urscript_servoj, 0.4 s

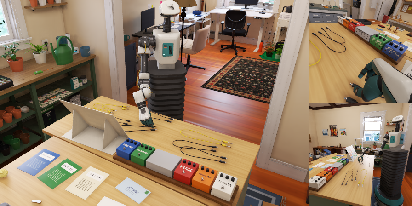R joints 19 3 90 21 -69 13, 562 -174 46, 4 42 -91, 100 -9 0, 14, tips 15 26 125, 15 67 125, 6 44 74, -10 40 66, -22 39 59. Torso joints 430. Base. Camera 2079 -318 1051, -87 9 -48, 10 99 0
servoj([0.3302, 0.0512, 1.5741, 0.3595, -1.1992, 0.2278])
rq_move(219)
set_thumb([0.015, 0.026, 0.125])
set_index([0.015, 0.067, 0.125])
set_middle([0.006, 0.044, 0.074])
set_ring([-0.010, 0.040, 0.066])
set_little([-0.022, 0.039, 0.059])
set_torso([0.430])
set_base([0.000, 0.000, 0.0000])

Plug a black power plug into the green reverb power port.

servoj([0.2986, 0.0513, 1.5382, 0.3757, -1.0944, 0.1769])
set_little([-0.021, 0.039, 0.059])
set_base([0.000, 0.000, 0.0001])
